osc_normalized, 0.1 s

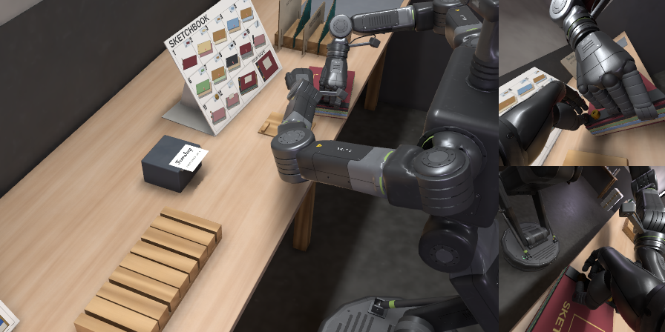R 372 -332 40, 0 2 -100, -26 96 2, 12, tips 18 28 106, 17 66 108, 7 43 74, -10 40 66, -22 39 59. L 473 -318 62, 21 -46 -86, -36 78 -50, 4, tips 15 -38 124, 21 -56 126, 4 -56 125, -12 -57 122, -27 -59 109. Base. Camera 5 1027 1016, 33 -68 -66, -90 -43 0

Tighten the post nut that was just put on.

[0.001, -0.001, -0.004, -0.010, -0.001, 0.124, 0.76, 0.000, 0.000, 0.000, 0.000, 0.000, 0.000, 0.000, 0.000, 0.000, 0.000, 0.000, 0.000, 0.000, 0.000, 0.000, 0.000, 0.000, 0.000, 0.000, 0.000, 0.000, 0.79, 0.000, 0.000, 0.000, 0.000, 0.000, 0.000, 0.000, 0.000, 0.000, 0.000, 0.000, 0.000, 0.000, 0.000, 0.000, 0.000, 0.000, 0.000]
